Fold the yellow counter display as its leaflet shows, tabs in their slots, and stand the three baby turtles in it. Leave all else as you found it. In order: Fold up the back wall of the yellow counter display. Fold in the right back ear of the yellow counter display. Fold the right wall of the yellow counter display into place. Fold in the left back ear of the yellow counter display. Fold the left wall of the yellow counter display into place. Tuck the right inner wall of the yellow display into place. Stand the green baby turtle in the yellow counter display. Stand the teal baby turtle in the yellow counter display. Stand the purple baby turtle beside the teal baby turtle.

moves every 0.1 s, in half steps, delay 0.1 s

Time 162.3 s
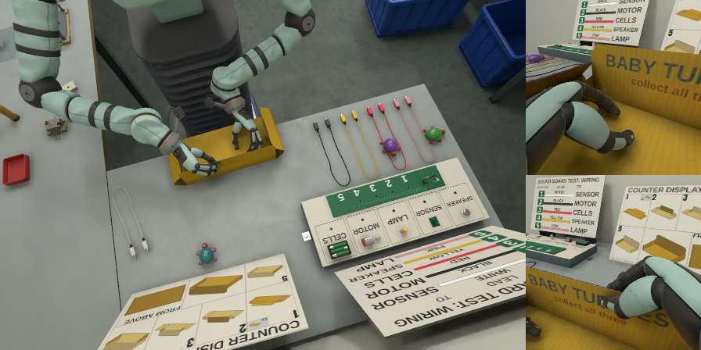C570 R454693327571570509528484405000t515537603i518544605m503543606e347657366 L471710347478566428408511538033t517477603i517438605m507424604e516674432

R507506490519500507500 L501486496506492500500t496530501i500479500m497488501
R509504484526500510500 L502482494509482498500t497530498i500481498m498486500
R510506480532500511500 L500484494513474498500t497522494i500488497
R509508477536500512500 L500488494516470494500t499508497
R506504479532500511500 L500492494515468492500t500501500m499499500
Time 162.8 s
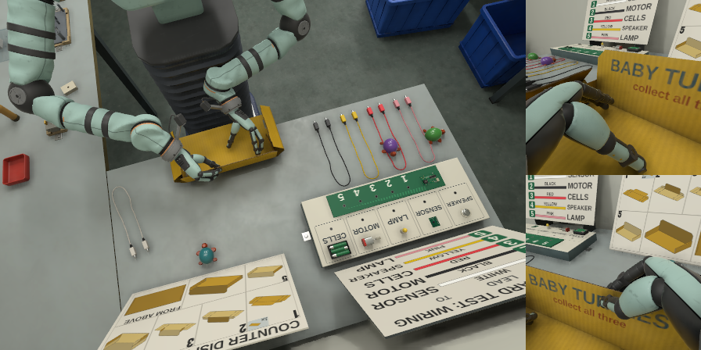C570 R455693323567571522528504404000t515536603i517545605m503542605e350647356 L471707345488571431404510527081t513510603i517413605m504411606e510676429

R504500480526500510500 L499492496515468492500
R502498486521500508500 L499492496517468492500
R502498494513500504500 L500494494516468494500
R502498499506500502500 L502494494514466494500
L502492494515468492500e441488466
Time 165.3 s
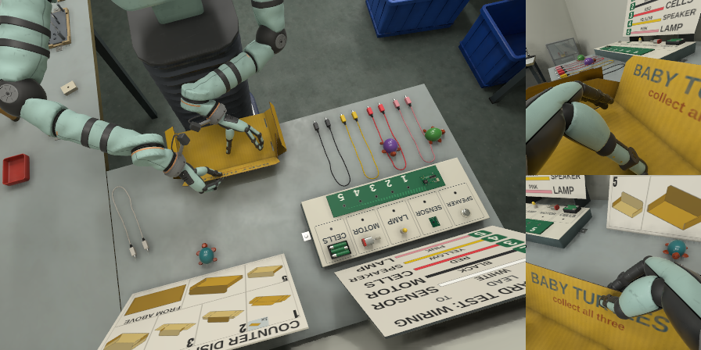C570 R457695319562568539527528408000t516536603i517544605m504542605e357634347 L472706344514580442401515497081t513511603i517412605m503410606e495676420

L491500510483528508500
L491500510485528508500
L491500510485528508500
L491500510483526508500e546490515
L494500507488518507500
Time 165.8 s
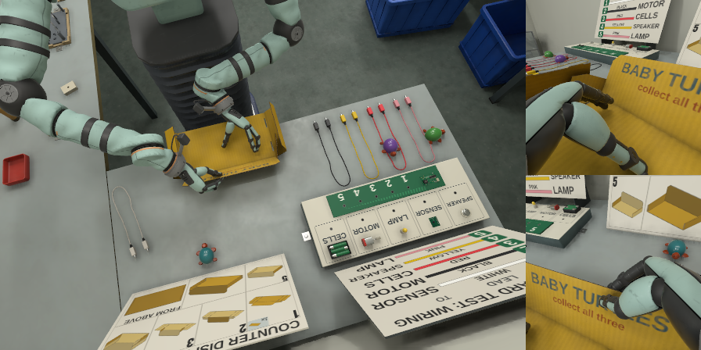C570 R457695319562568539527528408000t516536603i517544605m504542605e357634347 L468706346491571430403509521081t513511603i517412605m503410606e508675426

hold
hold
L504508509500504500500
L506518514500508500500
L505516512
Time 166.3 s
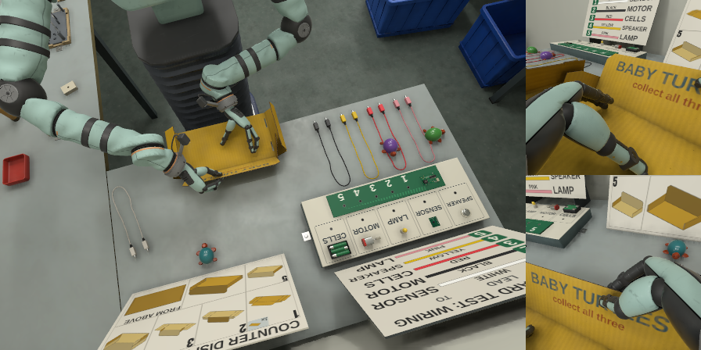C570 R456695319562568539527528408000t516536603i517544605m504542605e357634347 L468707347482567427405507530081t513511603i517412605m503410606e513674428

R501496504 L503510505
R499492510490500497500 L501512502t499500500
R495488517479500494500 L501514502m497501500
R493490523471500492500 L500512500m497501500
R495492526469500491500 Lt494500500
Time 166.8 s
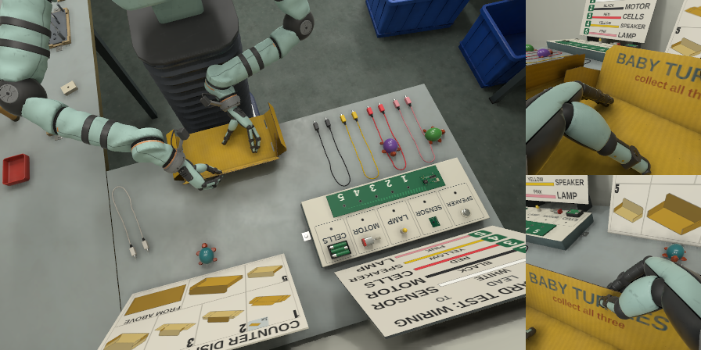C570 R456694321563570533527520406000t515536603i518544605m504542606e355638350 L468710349480566427406508532081t517511603i518412605m508409605e514674430

R495494526469500491500 Lt493500500m494502501
R495496526470500489500e477552545 Lt492500499
R495498524474500490500e482548543 Lt491500499m493503501
R496500522477500493500 Lt490500499m493503501
R497504518481500494500 Lm492504501
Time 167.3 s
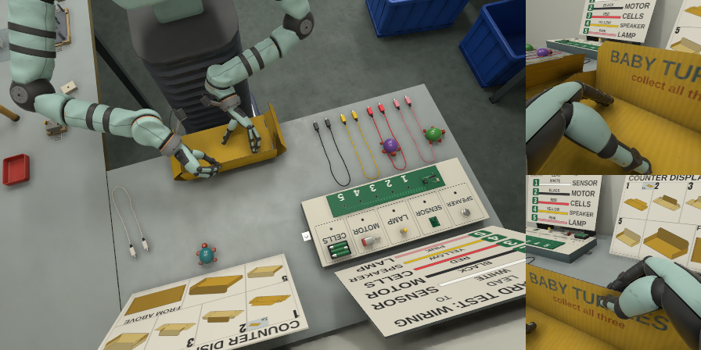C570 R455692326569572513528490404000t516536603i518544605m504542606e348652361 L468710349480566427406507533081t517511603i518412605m508409605e514674430

R498506514485500496500 Lt489499500
R499510510490500497500 Lt489499500m492504502
R500514506496500499500 Lt488498499m491505501
R501516504 Lt488499499
R501518502 Lt488499499m490506501
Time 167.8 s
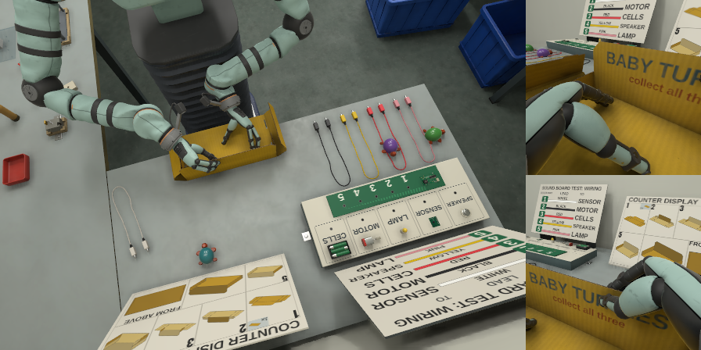C570 R454693329572570503527477407000t516537603i518545605m504543606e346659369 L468710349480566427406508532081t516511603i518412605m507409605e514674429

R502518501501500502500i498474484m500485491 Lt487499499i500499500
Lm490507502
hold
Lt487499498m490508501
Lt492497500i500505501m494508501
L504508501t496492501i500511501m497511500
